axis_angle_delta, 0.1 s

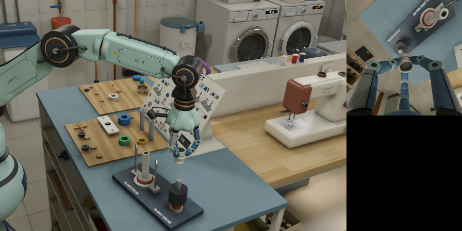R 494 -380 229, -1 1 -100, 85 53 0, 24, tips 0 -16 144, 20 11 147, -17 11 146. Base. Camera -4 -1266 902, 41 78 -48, 90 -43 6

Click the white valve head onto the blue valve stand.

position: -0.1 -1.5 -1.0; rotation: -0.08 -0.31 -0.95 1.6; gripper: 0.8; thumb: 0.0 2.1 -1.2; index: -3.0 -1.7 -2.1; middle: 2.8 -1.7 -2.1
base: 0.0 0.0 0.0
